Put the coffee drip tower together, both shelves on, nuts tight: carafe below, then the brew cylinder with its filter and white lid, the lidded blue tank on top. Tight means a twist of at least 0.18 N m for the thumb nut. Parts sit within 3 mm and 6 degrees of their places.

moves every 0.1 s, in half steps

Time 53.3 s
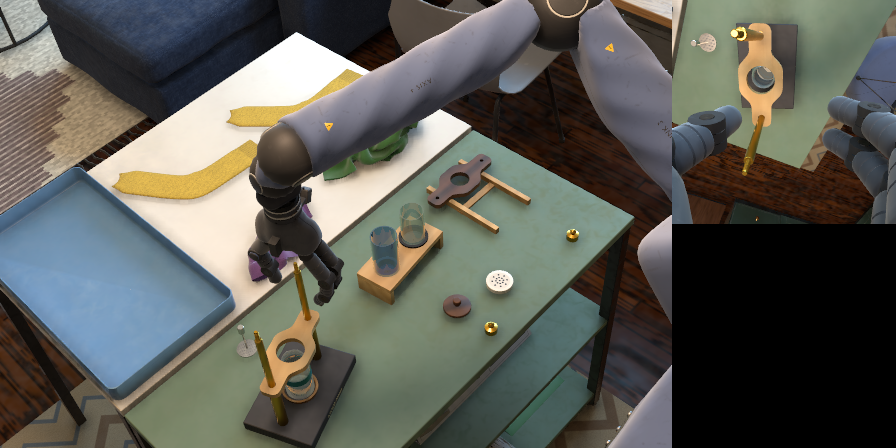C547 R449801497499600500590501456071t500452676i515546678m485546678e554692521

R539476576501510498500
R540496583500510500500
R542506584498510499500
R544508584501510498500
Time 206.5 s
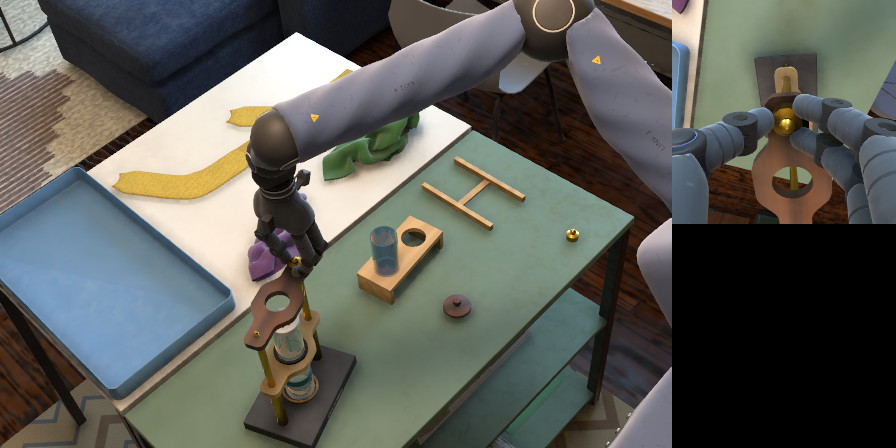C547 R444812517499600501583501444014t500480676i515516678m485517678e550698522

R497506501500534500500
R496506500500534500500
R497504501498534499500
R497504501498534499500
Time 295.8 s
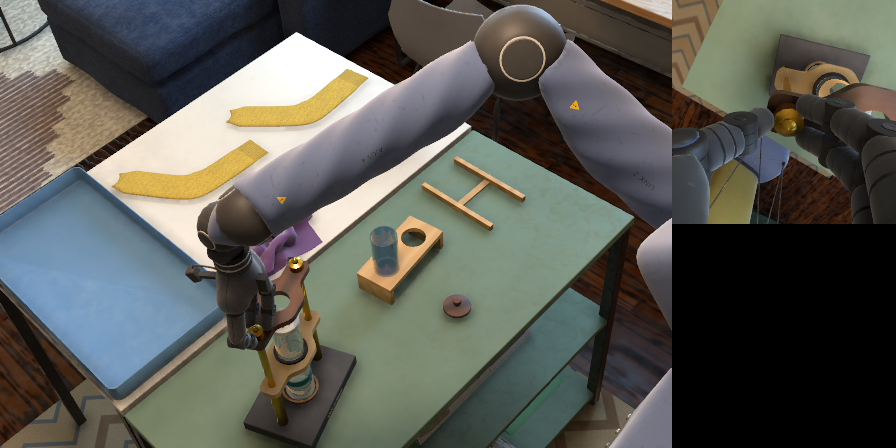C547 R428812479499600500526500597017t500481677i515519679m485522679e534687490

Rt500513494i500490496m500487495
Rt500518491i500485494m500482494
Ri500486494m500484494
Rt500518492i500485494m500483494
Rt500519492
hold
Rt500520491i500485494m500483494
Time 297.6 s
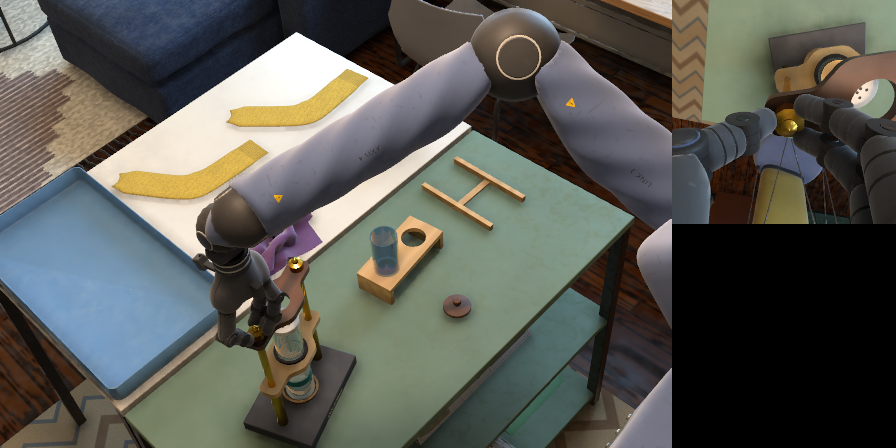C547 R428812479500600500562500579013t500482676i515517677m485519678e533690494

R497506503500536500500
R497506501500534500500
R497504501500534500500
R497506501500536500500
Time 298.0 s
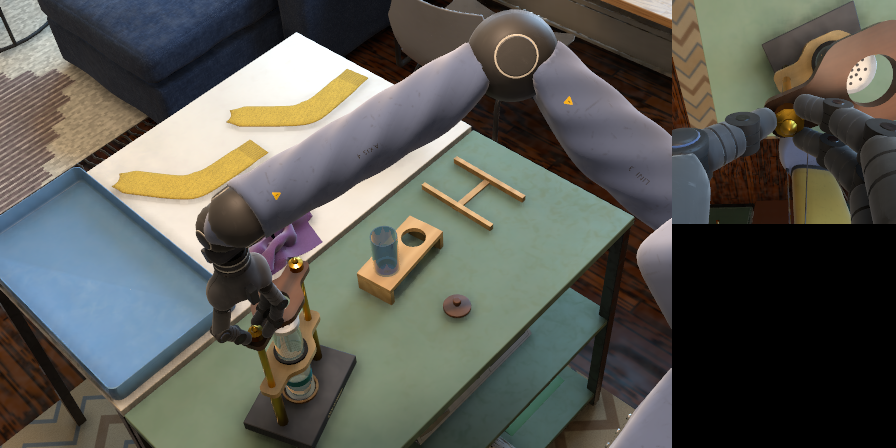C547 R427812479499600500580500560013t500482676i515517677m485519678e533693497

R497506501500536500500
R497504501500536500500
R497506501500536500500
R497506501500534500500
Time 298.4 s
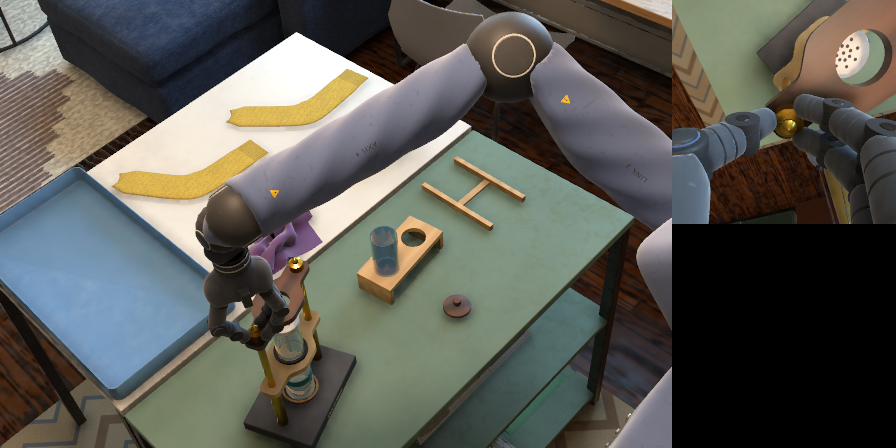C547 R427812479499600501593500536013t500482676i515517677m485519678e532696499

R497504501498534499500
R497506501498536499500
R497506501500536500500
R497504501500536500500
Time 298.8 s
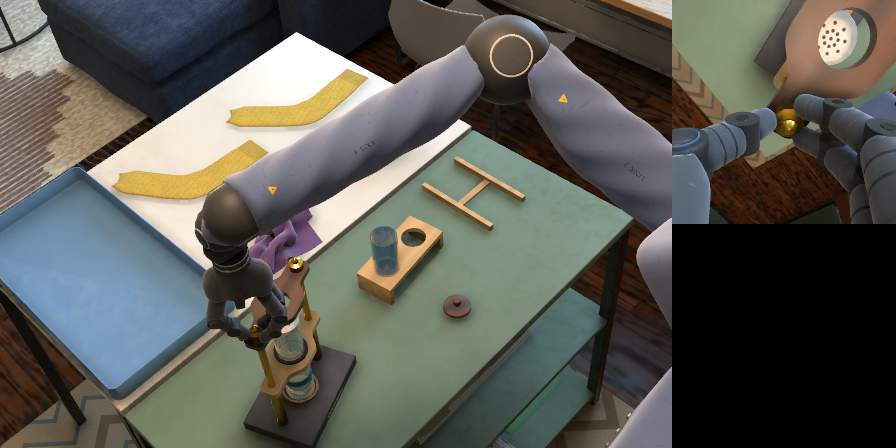C547 R427812480499600501600500510013t500482676i515517678m485519678e532699502

R497506501500536500500
R497506501500534500500
R497506501500534500500
R497504501500536500500
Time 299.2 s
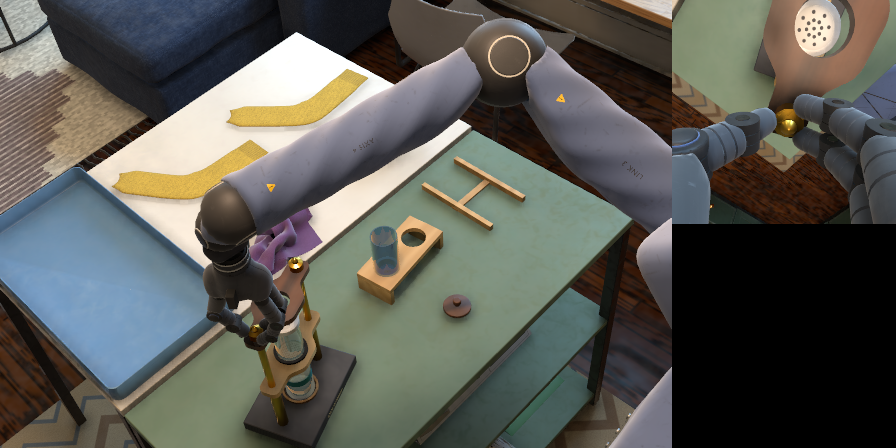C547 R427812480500600501599501483013t500482676i515517677m485519678e531702504

R497504501500536500500
R497506501500536500500
R498506499500536500500
R498506499500536500500
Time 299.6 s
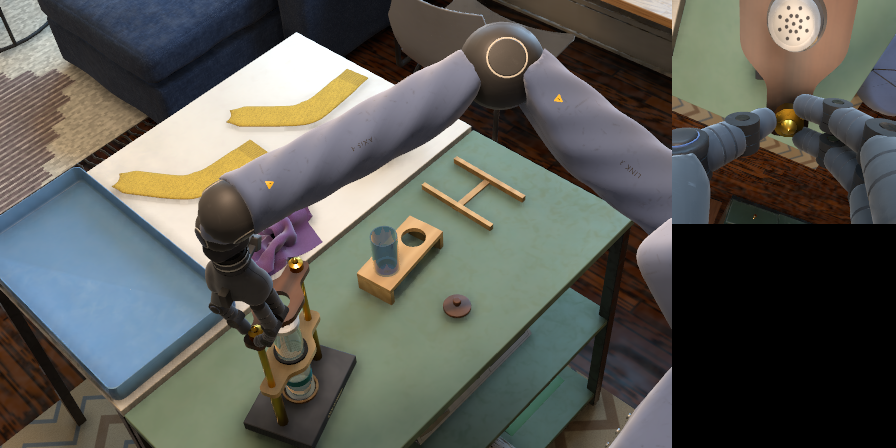C547 R427812480500600501590501457013t500482676i515517677m485519677e531705507

R498504499500534500500
R498506499500534500500
R498506499498536499500
R498506499498536499500
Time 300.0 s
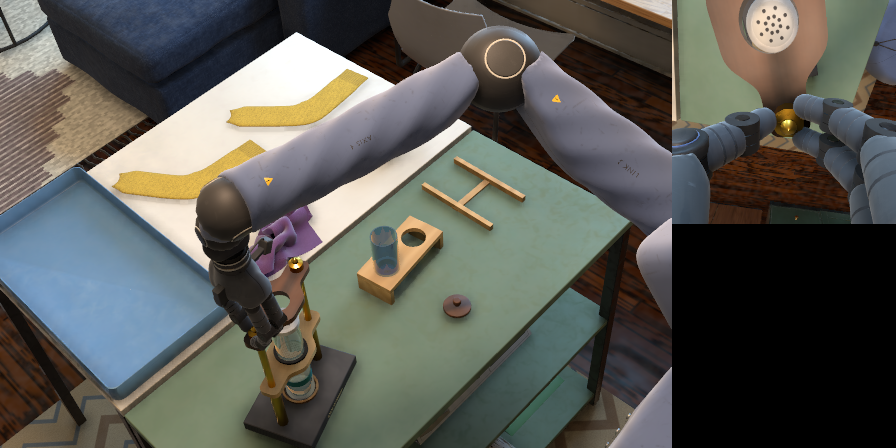C547 R427812480500600500576500435013t500482676i515517677m485519677e531708509

R498506499500536500500
R498506499500534500500
R498504499500534500500
R498506499500536500500
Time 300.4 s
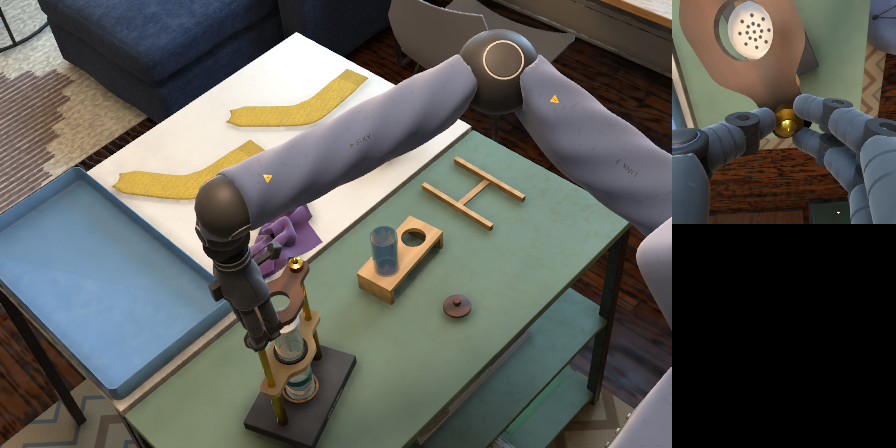C547 R427812480500600501556501417013t500482676i515517677m485519677e530711511

R498506499500536500500
R498506499500536500500
R496504499500536500500
R496504499498534499500
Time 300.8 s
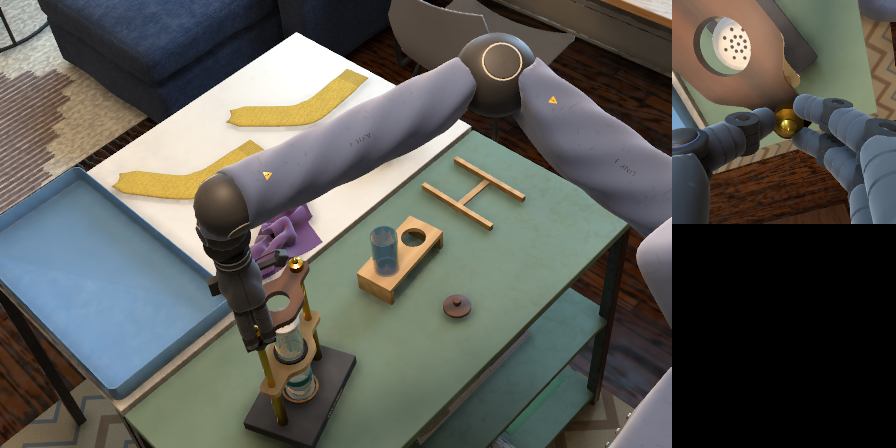C547 R428812481500600501532501405013t500482676i515517677m485519677e530714512

R498506499498534499500
R498506499500536500500
R496506499500536500500
R496506499500536500500
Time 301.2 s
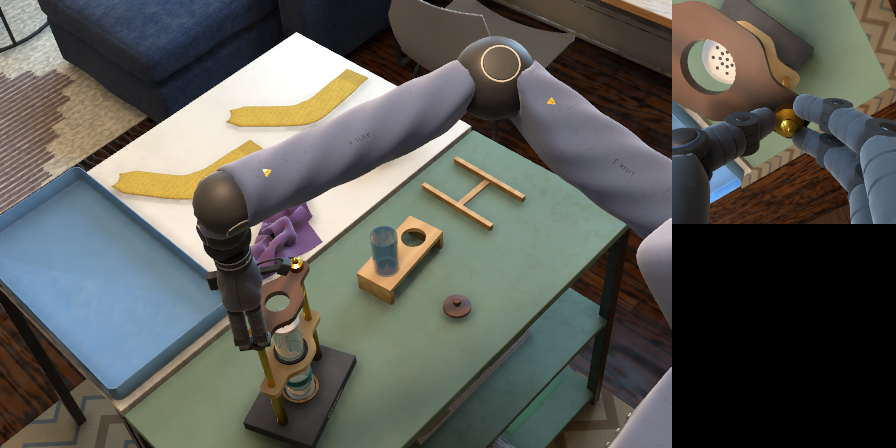C547 R428812481500600501506501400013t500482676i515517677m485519677e530716514

R496506499500536500500
R496506499498534499500
R496504499498534499500
R496506499500536500500
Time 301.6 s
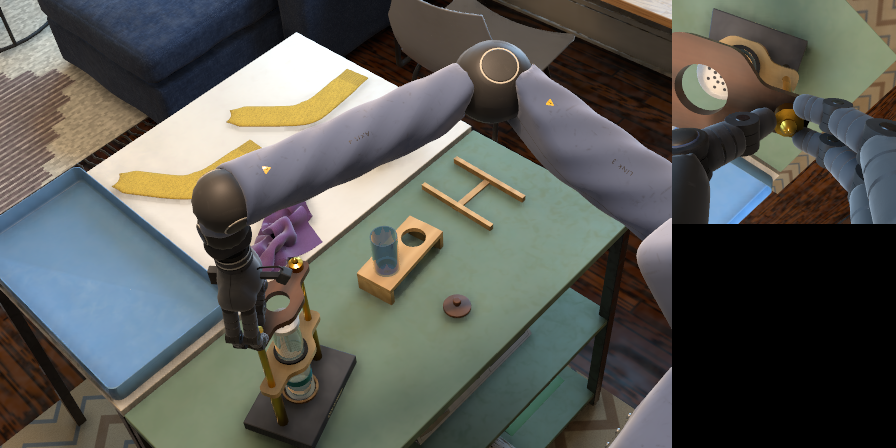C547 R428812481500600500480500402013t500482676i515517677m485519677e529719515

R496506499500536500500
R496506499500536500500
R496506499498536499500
R496506500498536499500
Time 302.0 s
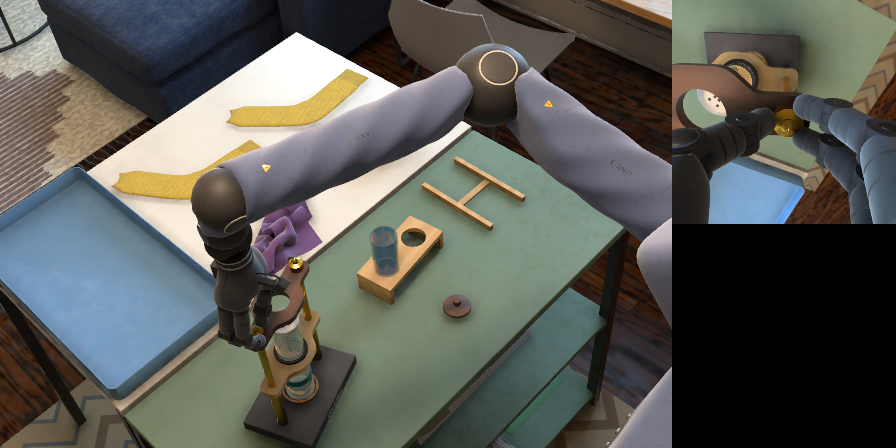C547 R428812481500600500454500411013t500482676i515517677m485519677e529721516

R496504500500536500500
R496506499500536500500
R496506499500534500500
R496504500498534499500
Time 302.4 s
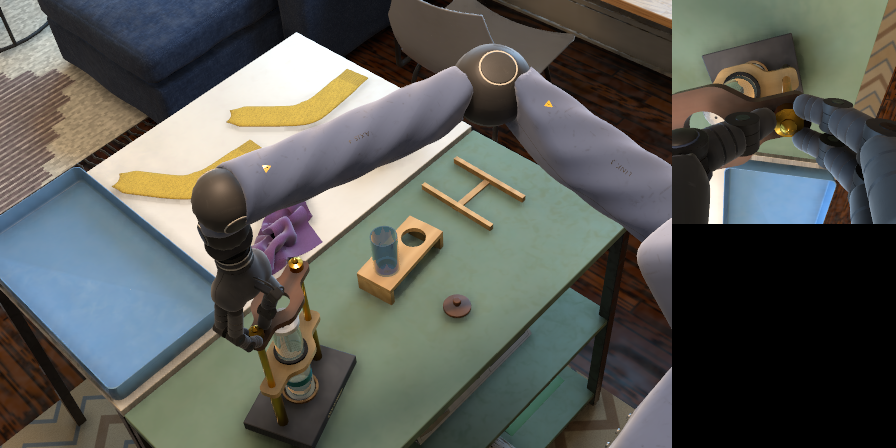C547 R429812481500600500433501426013t500482676i515517677m485519677e529721516

R496504500498536499500
R496506500500536500500
R496506500500536500500
R496504500500536500500
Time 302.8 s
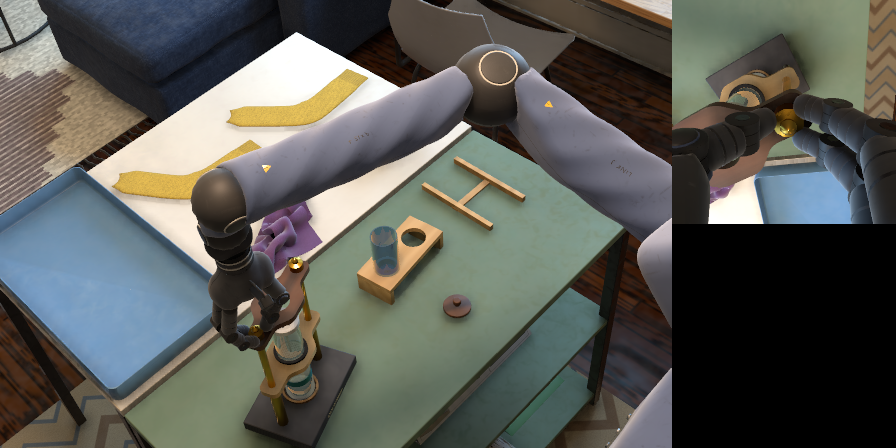C547 R429812480501600500415501447013t500482676i515517678m485519677e529721516

R496504500500536500500
R496506500500536500500
R496506500500536500500
R496504500500536500500
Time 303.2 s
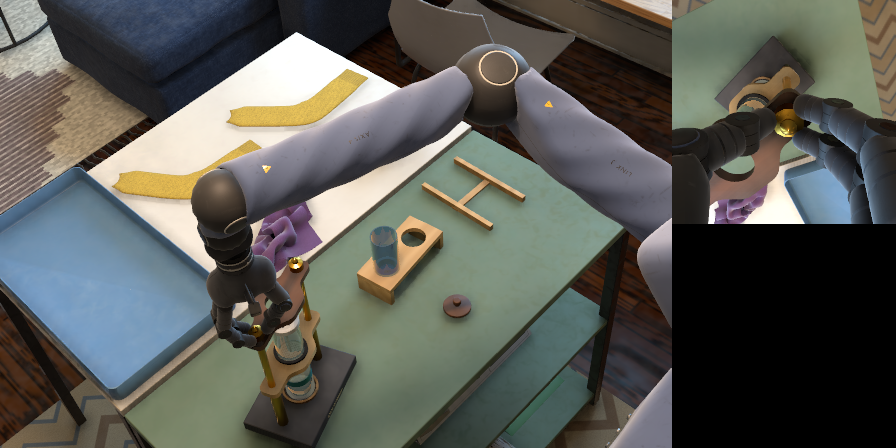C547 R429812480501600500404501472013t500482676i515517677m485519677e529721516

R496504500498536499500
R496506500498536499500
R496506500500534500500
R496506500500534500500
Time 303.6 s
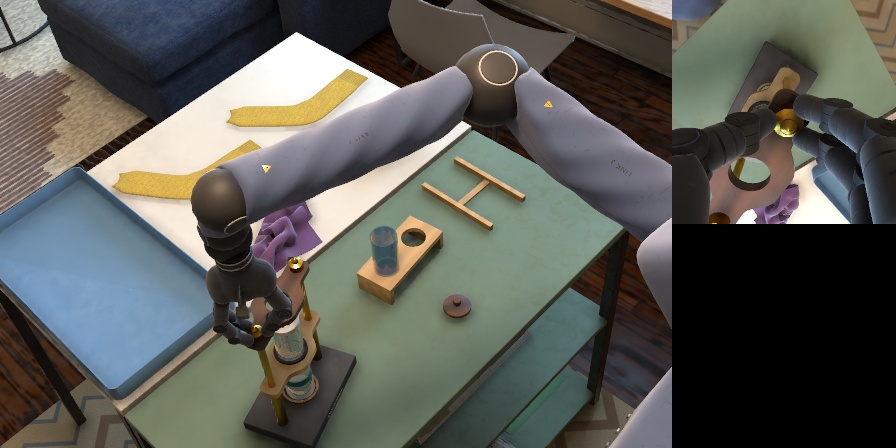C547 R429812480501600500400501497013t500482676i515517677m485519677e529721516

R496504500500536500500
R496504500500536500500
R496506500500536500500
R496506500500536500500
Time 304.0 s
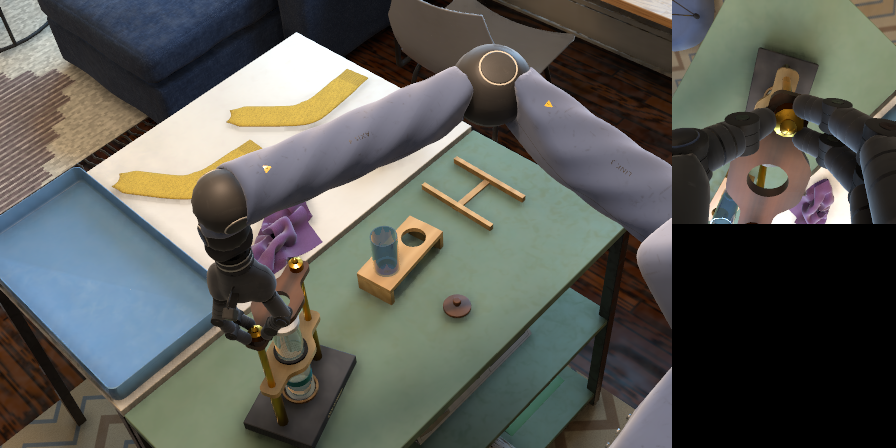C547 R429812480500600500403500524013t500482676i515517677m485519677e529722516

R496504500500536500500
R496504500498536499500
R496506500498536499500
R496506500500536500500
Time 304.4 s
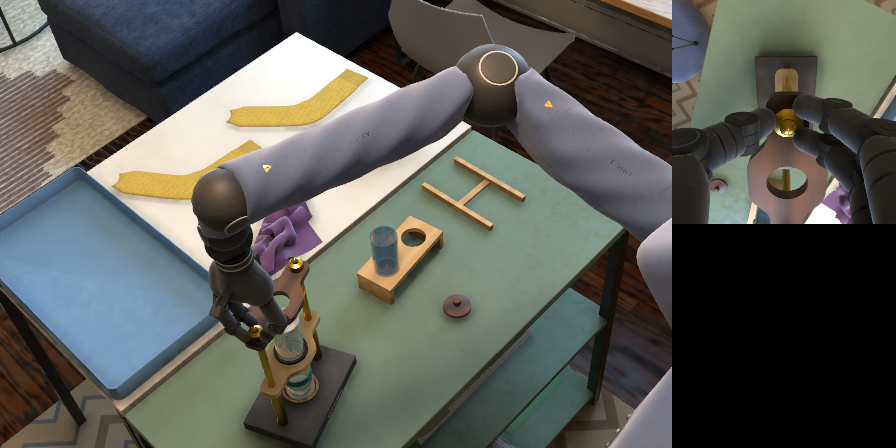C547 R429812479500600499413501549013t500482676i515517677m485519677e529722517

R496504500500534500500
R496504500500522500500t500526487i500481492m500480493
hold
hold
